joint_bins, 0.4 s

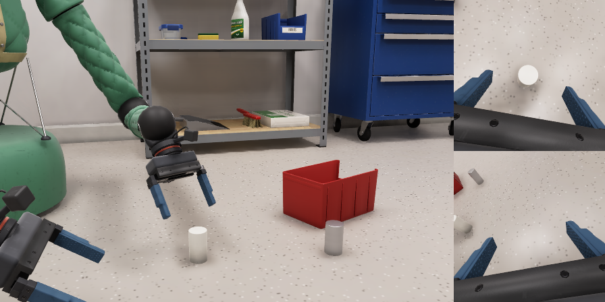R joints 9 7 8 89 52 -64 131, 816 -270 127, 61 57 -55, 61 -78 -13, 110. L joints 20 24 -43 100 15 -65 -153, 754 64 117, 55 -20 -81, -34 -94 0, 110. Torso joints 171. Camera 1250 -624 426, -49 85 -21, 87 50 -1

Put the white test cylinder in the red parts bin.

128 128 128 128 128 128 128 255 128 128 128 128 128 128 128 255 121
